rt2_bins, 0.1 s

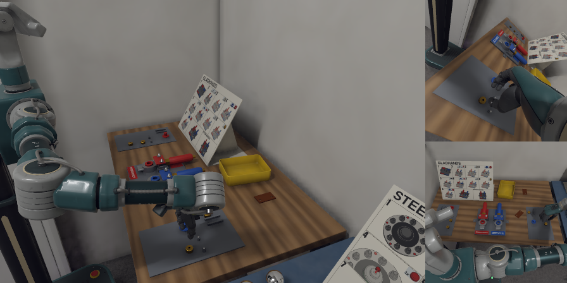R 329 -544 950, 0 2 -100, 17 99 2, 24, tips 15 27 124, 24 67 125, 6 67 125, -10 40 66, -21 39 59. Base. Camera 51 -1087 1530, 49 74 -46, 83 -56 -1

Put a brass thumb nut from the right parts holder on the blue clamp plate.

0 128 126 123 127 128 128 191 128 128 128 128 128 128 128 128 128 128 128 128 128 128 128 128 128 128
